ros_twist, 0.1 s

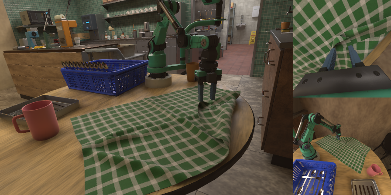R 378 61 52, 0 0 -100, 12 99 0, 30. Camera 868 -243 278, -91 18 -36, 22 97 -8

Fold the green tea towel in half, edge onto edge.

twist: {linear: {x: -0.003, y: 0.062, z: -0.011}, angular: {x: -0.01, y: 0.00, z: 0.42}}
gripper: {position: 0.030}
